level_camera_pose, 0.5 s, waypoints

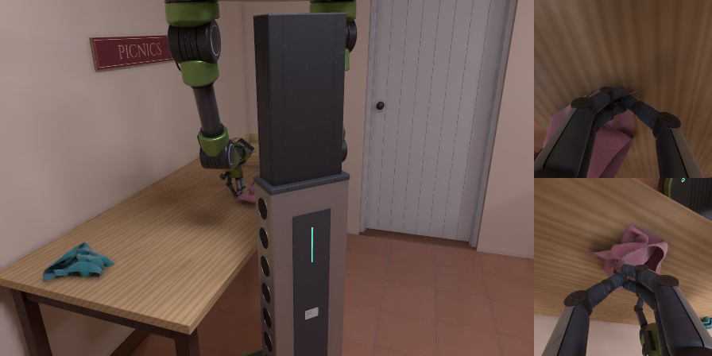R -5 603 1740, -34 94 0, 9 3 -100, 0, tips 0 -6 143, 12 5 145, -12 5 145. L -160 676 1670, 4 100 7, -76 -2 65, 0, tips 0 7 145, 12 -4 147, -12 0 144. Base. Camera 726, -1 34 94, 100 3 0
R499651685466594500509503400000t500500500i500500500m500500500 L460669668504600507424498565000t500500500i500500500m500500500 B500500500

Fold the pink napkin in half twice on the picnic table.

R497640685466594500511504401000t500509496i500492496m500493497 L450652664510598514428497570000t500487494i500512494m500506497
